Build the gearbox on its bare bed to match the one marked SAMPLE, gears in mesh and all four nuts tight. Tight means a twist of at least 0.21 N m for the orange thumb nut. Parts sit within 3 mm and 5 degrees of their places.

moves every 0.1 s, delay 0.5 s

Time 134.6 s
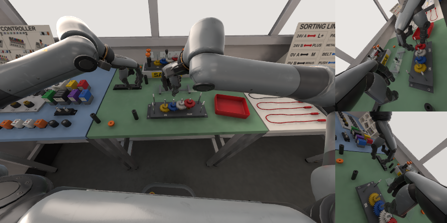C551 R502571334500600500448500585025t517526623i525568624m506568625r487541566e603541294 L463573344500600501432500426025t517473624i525433625m506432625r487460566e380544268

R457517492 L454510474500508499500e513482468
R465516494 L456512473500508499500e505497472
R479513496 L465515475499507500500e499506479
R492509498 L475516480498506501500e496509486
R498504500 L486515488e496507494
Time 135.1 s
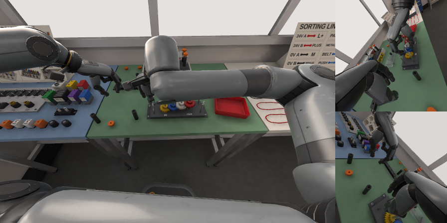C551 R479577330500600500448500586025t517526623i525568624m506568625r487541566e582543306 L441575335499600500421500438025t517473624i525433625m506432625r487460566e385511242

L494512494e497505499
L498507497499501500500
hold
hold
R501503500
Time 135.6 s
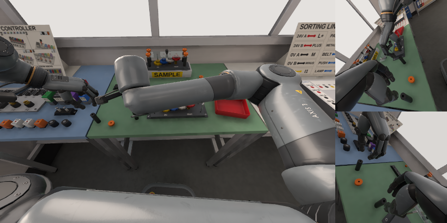C551 R464584327500600500448500585025t517526623i525568624m506568625r487541566e568546310 L421583321500600501414500449025t517474624i525433625m506432625r487460566e389508228

R500507500
R500512501500499500500
R500517501
R500518500
R500516500e499503500
